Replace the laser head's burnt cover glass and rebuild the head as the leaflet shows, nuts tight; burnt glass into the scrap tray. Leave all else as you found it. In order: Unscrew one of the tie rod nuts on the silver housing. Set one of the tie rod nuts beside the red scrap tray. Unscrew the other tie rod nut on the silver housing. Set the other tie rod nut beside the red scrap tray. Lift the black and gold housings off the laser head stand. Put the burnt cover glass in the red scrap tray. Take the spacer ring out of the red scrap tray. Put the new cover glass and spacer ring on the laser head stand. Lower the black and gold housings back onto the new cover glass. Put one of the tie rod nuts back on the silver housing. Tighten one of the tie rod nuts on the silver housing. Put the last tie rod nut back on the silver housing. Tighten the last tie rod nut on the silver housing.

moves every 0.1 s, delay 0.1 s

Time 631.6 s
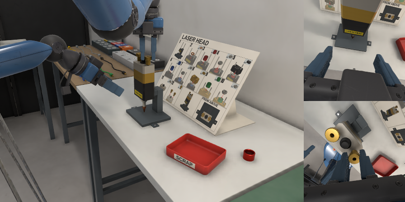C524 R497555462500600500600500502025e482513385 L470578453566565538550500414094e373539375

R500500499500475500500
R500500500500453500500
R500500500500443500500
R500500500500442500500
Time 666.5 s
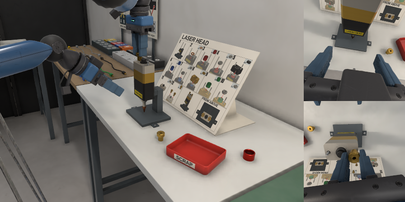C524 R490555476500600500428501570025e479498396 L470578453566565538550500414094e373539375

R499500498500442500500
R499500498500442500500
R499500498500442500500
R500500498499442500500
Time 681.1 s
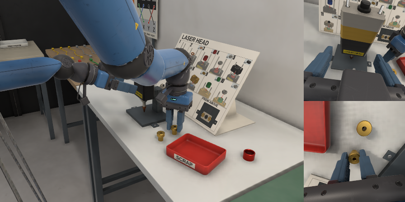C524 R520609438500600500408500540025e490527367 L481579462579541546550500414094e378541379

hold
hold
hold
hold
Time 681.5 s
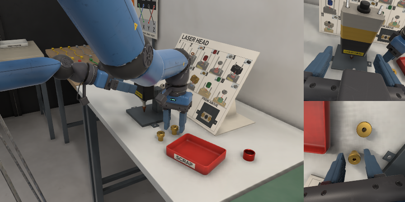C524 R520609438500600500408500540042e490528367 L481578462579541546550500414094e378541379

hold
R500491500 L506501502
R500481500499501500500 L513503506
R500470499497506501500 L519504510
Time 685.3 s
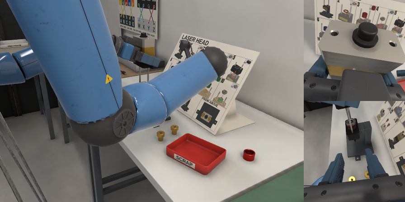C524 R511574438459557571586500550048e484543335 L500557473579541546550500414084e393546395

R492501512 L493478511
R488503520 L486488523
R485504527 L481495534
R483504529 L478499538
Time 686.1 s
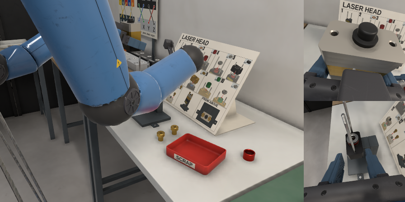C524 R501577457458558570586500551048e485540345 L488550495579541546550500413084e400546401

L498497501
hold
hold
hold
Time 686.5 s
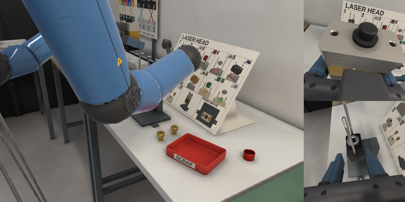C524 R500577458459557571586500550048e485539346 L487550496579541546550500414084e401546403

hold
L498498499
L498497498
hold
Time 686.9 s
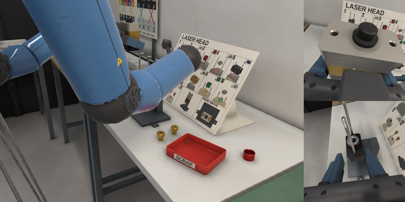C524 R500577458459558571586500550048e485539346 L487550496579541546550500414084e400546402

hold
hold
hold
R497501504
R494502510
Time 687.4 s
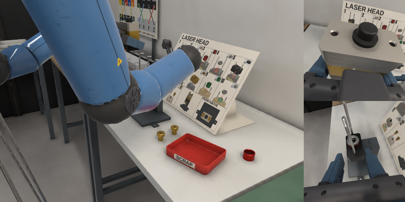C524 R500577458459557571586500550048e485539346 L487550496579541546550500414084e400546402

R491503516
R489504519
R489505518
R490504516
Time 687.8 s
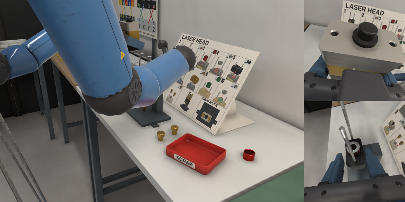C524 R496579464459557571586500551048e485537351 L486550496579541546550500414084e400546402

R492503511
R494501507
R497500503
R499499500
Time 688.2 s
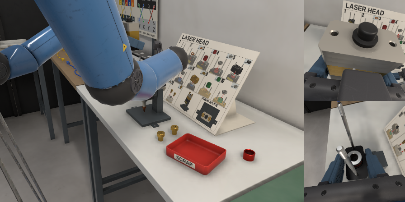C524 R493581470459558570586500551048e485535356 L486550496579541546550500414084e400546402

hold
R499499499500500500474
hold
hold
hold
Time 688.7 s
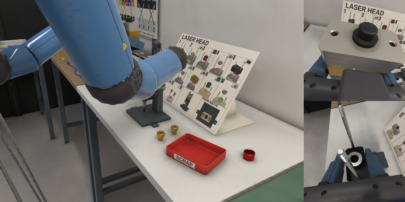C524 R492581470459558570586500551042e485535356 L487550496579541546550500414084e400546402

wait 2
R500499499
R500497499
R500495499
R500494499
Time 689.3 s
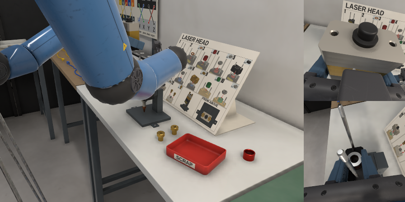C524 R493580470459558571586500551031e485535356 L486550496579541546550500414084e400546402

R500494499
hold
hold
hold
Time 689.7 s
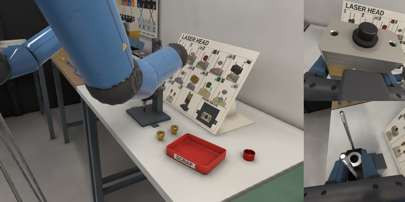C524 R493579470459558570586500551031e485535356 L486550496579541546550500414084e400546402

hold
R499499499
R499498499
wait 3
R499500498
R498500498
R497499498
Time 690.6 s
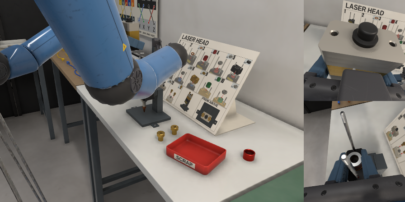C524 R492578470459558570586500551031e485535356 L487550496579541546550500414084e400546402

R496499497
R495499496
R494499496
R494498495
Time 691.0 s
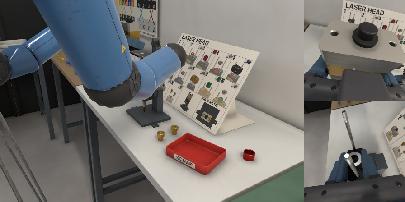C524 R492578470460557571587499550031e484536355 L487550496579541546550500414084e400546402

R493497495
hold
hold
hold
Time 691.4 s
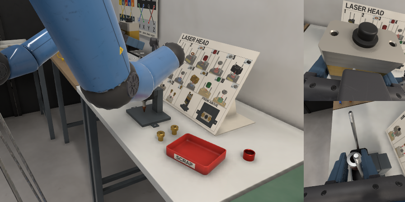C524 R490578469459558570586500551031e484536354 L486550496579541546550500414084e400546402

R502492500
R505482501
R505471502
R503462501
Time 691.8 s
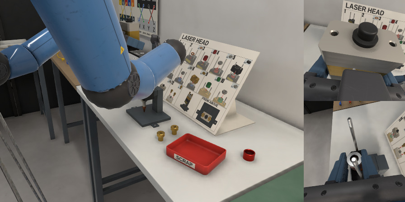C524 R492574469459558571586500550031e484536354 L487550496579541546550500414084e400546402

R501456500
R500456499
R500461497
R503470492
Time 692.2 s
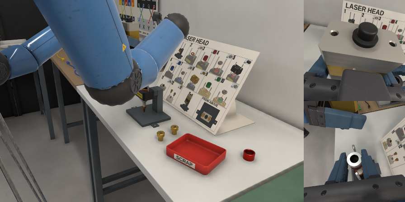C524 R493556470459558571586500550031e485535356 L486550496579541546550500414084e400546402

R510483480
R518495468
R522503460500501501500
R524509457500503500500
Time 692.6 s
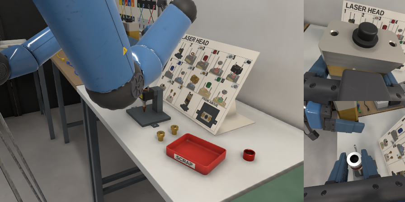C524 R497548462459558571586500550031e486537352 L486550496579541546550500414084e400546402

R524518460500505500500
R523525463500507500500
R523529464500508500500
R523530464500508500500
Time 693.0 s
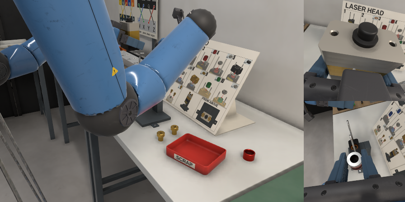C524 R508556444464558573590501544031e484542338 L487550496579541546550500414084e400546402

R522529463500508500500
R522528463500508499500
R523528463500508499500
R523528464500509500500
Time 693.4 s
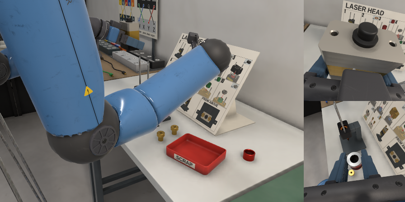C524 R519569428473557577595500532031e478545327 L486550496579541546550500414084e400546402

R523528464500509500500
R522530466500508500500
R517535473500506500500
R511539481499504500500
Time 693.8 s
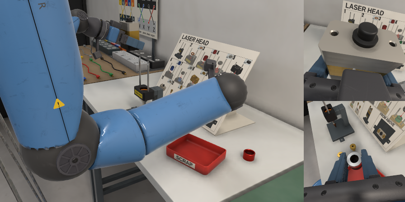C524 R529582413483557580598501520031e473546320 L486550496579541546550500414084e400546402

R506532490499502500500
R502521496
R500510499500501499500
R499503499
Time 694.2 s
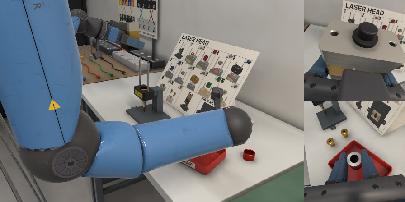C524 R533596408486557581599501516031e473546320 L487550496579541546550500414084e400546402

hold
hold
R500504499
R500510499
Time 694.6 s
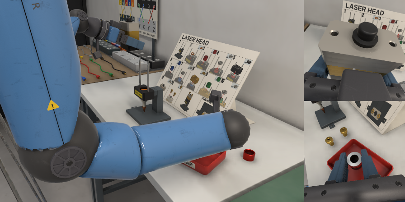C524 R532597408487557581599500515031e473546320 L486550496579541546550500414084e400546402

R500516499
R500518498
R500514499
R500509499500500500517
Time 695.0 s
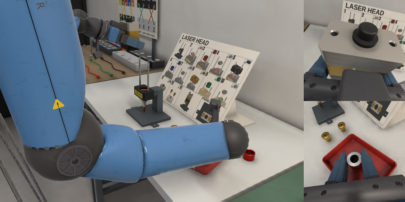C524 R533604407487557581599500516031e474546321 L487550496579541546550500414084e400546402

R500504499
hold
hold
hold
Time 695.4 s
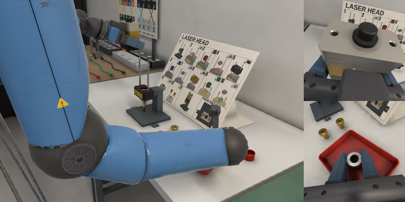C524 R533606407487557581599500516037e475545321 L487550496579541546550500414084e400546402

R499500499
R499500499499500500500
R499500500493500499500
R499500500486499498500
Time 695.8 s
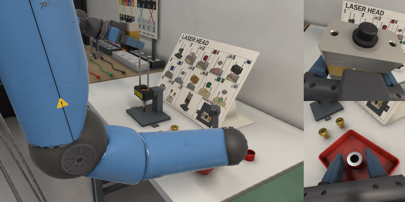C524 R533606407487558581599501516048e475545321 L487550496579541546550500414084e400546402

R500501499479499497500
R500501498472500496500
R500500497469500495500
R501499497469500495500
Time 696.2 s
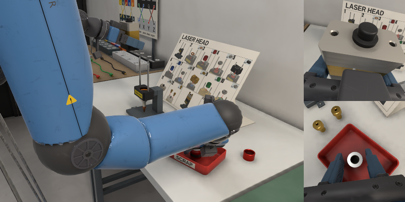C524 R532607407490580559599501516048e477545324 L486550496579541546550500414084e400546402

R501498497470500496500
R500497496471500496500
R500497496476500496500
R500497497482500497500
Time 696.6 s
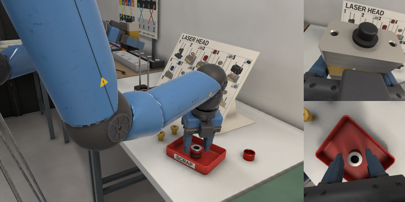C524 R533606406496599517599501516048e483543335 L487550496579541546550500414084e400546402

R500498498490500499500
hold
hold
hold
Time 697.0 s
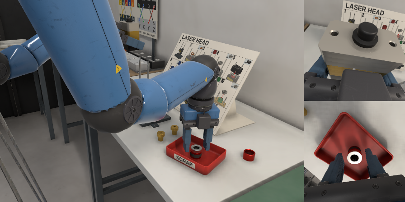C524 R533606406499600499599501515048e486541341 L486550496579541546550500414084e400546402

R500500498
R500500498500500499474
hold
R499499499501500500500
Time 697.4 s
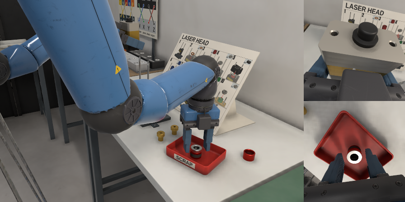C524 R533606405500600499599500515048e486541341 L487550496579541546550500414084e400546402

hold
R500500499
hold
R500498500
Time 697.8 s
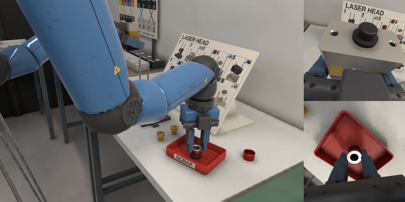C524 R533606405500600500599500516031e486541341 L486550496579541546550500414084e400546402

R500492500
R501485500
R508484498500502500500
R519486498500504500500
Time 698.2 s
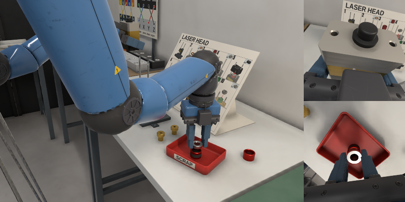C524 R534602405500600500599500515031e486541341 L487550496579541546550500414084e400546402

R533492499500506500500
R544497499499508500500
R549499499500509500500
R549499498500508500500
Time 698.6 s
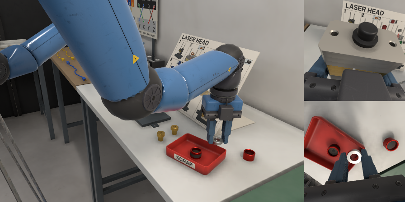C524 R550599405499600500600501505031e494537346 L486550496579541546550500414084e400546402

R547499498500508499500
R542499498500508499500
R528502498500505499500
R514505499501502499500
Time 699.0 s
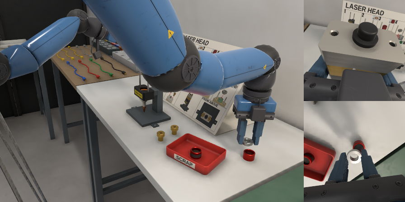C524 R570599405499600500600501493031e509528353 L487550496579541546550500414084e400546402

R504504499
hold
hold
hold
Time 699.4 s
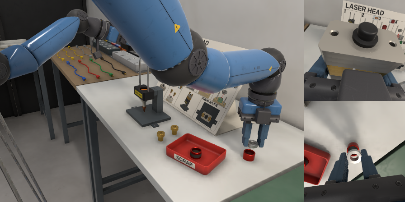C524 R572601405500600500600500492031e512526354 L487550496579541546550500414084e400546402

R499505499
R498510499
R497510500
R498509500
